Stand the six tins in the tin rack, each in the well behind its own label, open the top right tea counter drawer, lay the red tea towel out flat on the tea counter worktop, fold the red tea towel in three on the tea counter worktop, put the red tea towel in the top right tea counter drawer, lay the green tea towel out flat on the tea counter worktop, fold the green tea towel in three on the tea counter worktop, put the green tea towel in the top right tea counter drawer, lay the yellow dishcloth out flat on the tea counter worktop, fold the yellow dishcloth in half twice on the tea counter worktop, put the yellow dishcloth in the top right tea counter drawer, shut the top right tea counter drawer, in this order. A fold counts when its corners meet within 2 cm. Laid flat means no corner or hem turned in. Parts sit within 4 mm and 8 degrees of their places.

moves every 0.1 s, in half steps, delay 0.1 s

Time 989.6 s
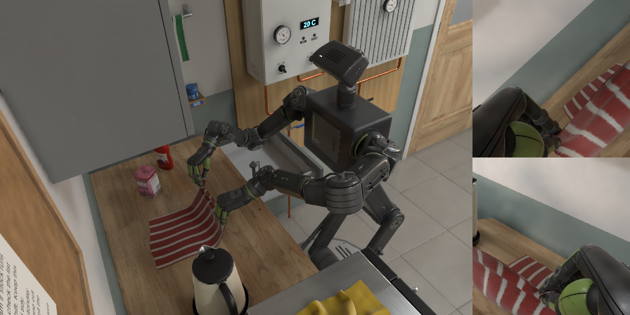C539 R446739509499589454428467438000t513545623i521550626m502549627r488547622l472549609e498753595 L467739465468594493592533519000t514456623i522449626m502454625r487453622l472451610e553674419

R549536524513498491500 L549534524502504485500e496504502
R551536525513498491500 L551536525502504485500e498504499
R549536524514496490500 L551538525502504485500
R549538524514496490500 L551538525502504485500m503509495
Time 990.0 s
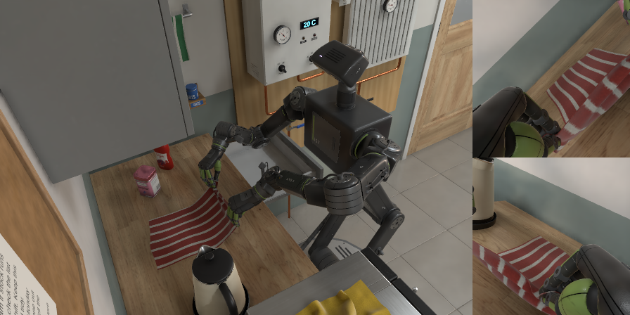C539 R457748514506592462428477435000t513545623i521550626m502549627r488547622l472549609e503755601 L478747471478597495596523517000t514456623i522449626m502453625r487453622l472451610e552675419

R549536524513496491500 L549536524502504485500
R548538525514496492500 L549538524503504483500
R548538525515496491500 L549538524503504483500e490508505
R549538524515496491500 L549538524502504485500e489508507
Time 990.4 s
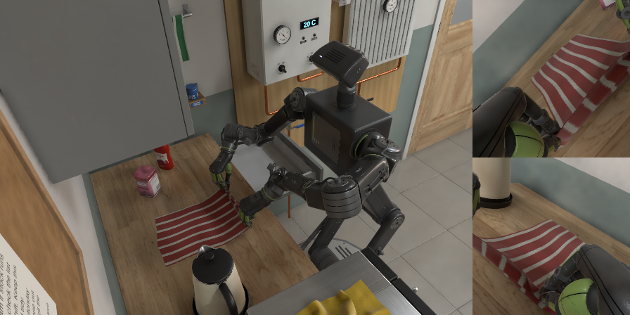C539 R468756519513595471429488431000t513545623i521551626m502549627r488547622l472549609e508756607 L489756476489599498598511515000t514456623i523449626m502453625r487453622l472451610e551678419

R549538524515496491500 L549540524502504485500e486514508
R547540522517496492500 L549542524502504482500
R546540521519496493500 L547540522502504482500
R539536520518498494500 L541536518501504484500
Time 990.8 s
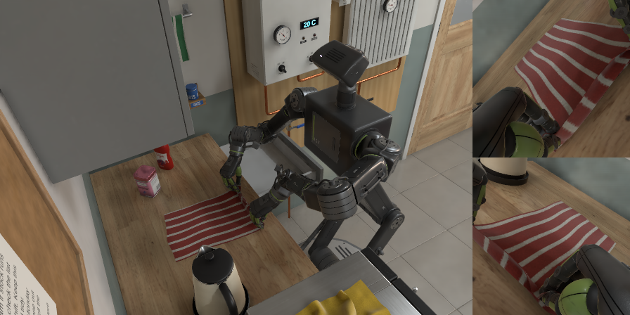C539 R478765524520596482430501428000t513546623i522551626m502549627r488547622l472549609e512757611 L499765481501600500599499512000t514455623i523449626m502453625r487453622l472451610e548681420

R521518511511498497500 L522518509501502491500
L508504503
hold
hold
